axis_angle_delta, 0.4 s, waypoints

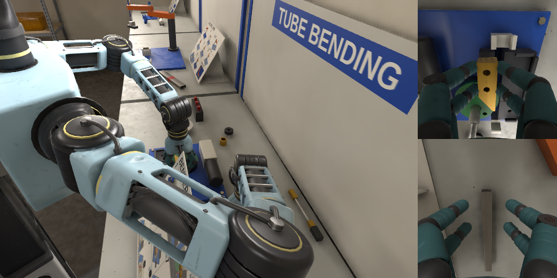R 351 -335 62, 0 1 -100, 86 -51 0, 48, tips 19 -32 131, 19 32 131, -19 32 131, -19 -32 131. L 352 -66 91, 0 -1 -100, -85 52 0, 19, tips 19 17 130, 19 -18 130, -19 -18 130, -19 18 130. Base. Camera 0 -564 685, 55 57 -62, 73 -69 2

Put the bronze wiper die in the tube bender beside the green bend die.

right position: 0.0 0.0 0.0; gripper: 4.8; thumb: 0.0 0.0 0.0; index: 0.0 0.1 0.0; middle: 0.0 0.0 0.0; ring: 0.0 -0.1 0.0
left position: 0.0 0.0 -1.0; rotation: 0.74 -0.68 0.01 0.7; gripper: 0.5; thumb: 0.0 -2.2 -1.0; index: 0.0 3.4 -1.9; middle: 0.0 3.4 -1.9; ring: 0.0 -3.3 -1.8
base: 0.0 0.0 0.0
